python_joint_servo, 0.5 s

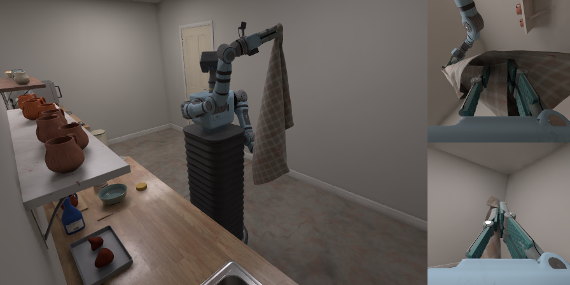R joints 101 8 63 83 -71 153, 485 -65 1724, 32 90 31, 91 -38 16, 1. L joints 24 -11 45 124 -90 -41, 428 -46 1142, 14 -74 66, 35 -58 -73, 34. Torso joints 481. Camera 1102 -954 1678, -70 60 -39, 67 74 -4
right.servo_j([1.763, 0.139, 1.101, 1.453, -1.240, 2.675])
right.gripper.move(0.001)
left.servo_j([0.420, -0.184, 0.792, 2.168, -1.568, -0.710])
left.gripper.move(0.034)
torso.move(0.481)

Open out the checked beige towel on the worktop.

right.gripper.move(0.004)
left.servo_j([0.420, -0.184, 0.789, 2.168, -1.568, -0.711])
left.gripper.move(0.000)
